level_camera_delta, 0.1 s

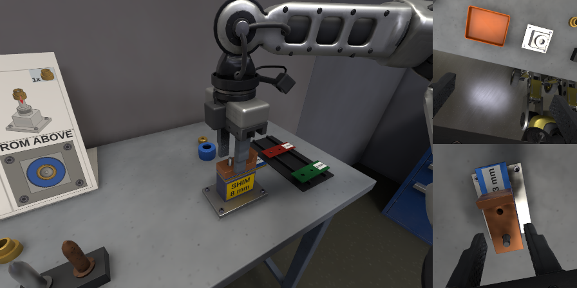R 28 215 284, 0 100 1, 49 0 -87, 44. L -452 -30 -44, 0 100 0, 87 0 49, 110. Base. Head -29 33. Camera 318, 0 54 84, 100 0 0

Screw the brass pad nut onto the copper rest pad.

R494467516500493500500 L500500500 B500500500 E500500
